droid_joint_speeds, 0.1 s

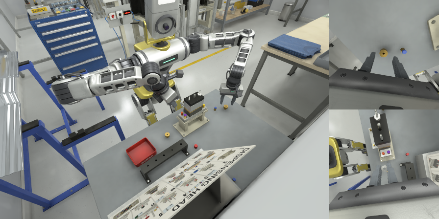R joints 125 61 -102 125 -54 74 -27, 327 -137 230, 0 42 -91, 100 0 0, 17. L joints 99 58 -106 121 -91 80 17, 372 223 54, 0 0 -100, -71 -71 0, 49. Torso joints 338. Base. Camera 722 -428 714, -58 36 -73, 57 82 -5

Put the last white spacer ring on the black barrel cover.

[0.10, -0.75, 0.01, -0.28, 0.10, -0.30, 0.35, 1.00, 0.01, -0.01, 0.00, 0.00, 0.01, 0.01, 0.00, 0.55, -0.003, 0.000, 0.000, 0.00]
